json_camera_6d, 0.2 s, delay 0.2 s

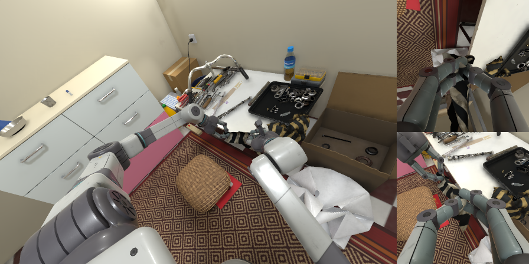R 226 12 630, 0 -20 98, 88 -46 -10, 0, tips 0 -4 145, 12 2 147, -12 6 145. L 150 10 825, 77 41 48, 42 -90 9, 0, tips 0 6 145, 12 -2 146, -12 0 146. Camera 1123, -36 -60 -71
{"right": {"position": [0.226, 0.012, 0.630], "rotation": [-0.472, -0.864, -0.177, 0.881, -0.462, -0.097], "gripper": 0.000, "thumb": [0.000, -0.004, 0.145], "index": [0.012, 0.002, 0.147], "middle": [-0.012, 0.006, 0.145]}, "left": {"position": [0.150, 0.010, 0.825], "rotation": [-0.472, -0.130, 0.872, 0.423, -0.901, 0.094], "gripper": 0.000, "thumb": [0.000, 0.006, 0.145], "index": [0.012, -0.002, 0.146], "middle": [-0.012, 0.000, 0.146]}}

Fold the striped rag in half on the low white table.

{"right": {"position": [0.203, -0.015, 0.606], "rotation": [-0.473, -0.863, -0.177, 0.881, -0.463, -0.097], "gripper": 0.000, "thumb": [0.000, 0.016, 0.134], "index": [0.012, -0.016, 0.138], "middle": [-0.012, -0.006, 0.139]}, "left": {"position": [0.187, 0.041, 0.806], "rotation": [-0.297, 0.061, 0.953, 0.384, -0.906, 0.178], "gripper": 0.000, "thumb": [0.000, -0.014, 0.134], "index": [0.012, 0.014, 0.137], "middle": [-0.012, 0.014, 0.138]}}
